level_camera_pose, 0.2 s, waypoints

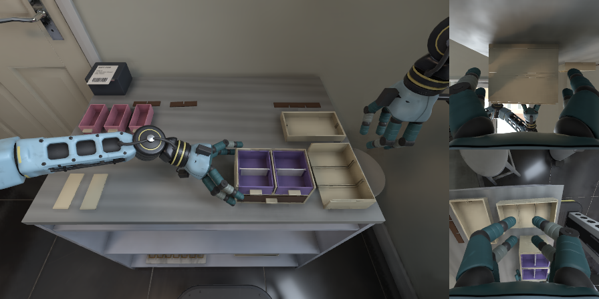R 336 360 308, -1 100 0, -4 -1 -100, 24, tips 19 -20 131, 19 20 131, -19 20 131, -19 -20 131. L 29 464 280, 88 47 -3, 4 0 100, 112, tips 19 74 126, 19 -74 126, -19 -75 126, -19 75 126. Base. Head 0 53. Camera 527, 0 80 60, 100 0 0
R584590327499600500496499400024t500500500i500500500m500500500r500500500 L507616320588547497504500600112t500500500i500500500m500500500r500500500 B500500500 E500500

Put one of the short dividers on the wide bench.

Rt500499500i500501499 L503613320588547496504500600112i500499500
